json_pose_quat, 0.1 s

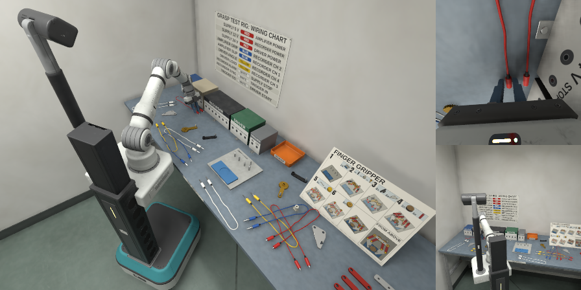R 689 23 22, -8 -33 -94, 91 -41 7, 19. Base. Camera -568 -684 1015, 67 29 -68, 40 -92 1
{"arm": {"position": [0.689, 0.023, 0.022], "rotation": [0.121, 0.830, 0.530, -0.125], "gripper": 0.019}, "base": [0.000, 0.000, 0.000]}

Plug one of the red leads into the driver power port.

{"arm": {"position": [0.689, 0.023, 0.018], "rotation": [0.121, 0.830, 0.530, -0.124]}}
